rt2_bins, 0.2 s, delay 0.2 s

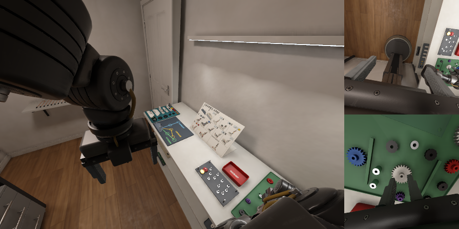R 140 -568 48, 0 0 -100, -62 78 0, 26. L 317 -1 537, 0 0 -100, 0 -100 0, 110. Base. Head -23 34. Camera 132 -34 799, 76 -32 -57, -39 -92 0

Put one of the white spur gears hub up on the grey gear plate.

0 127 128 120 128 128 128 195 128 128 128 128 128 128 0 128 128 128 128 128
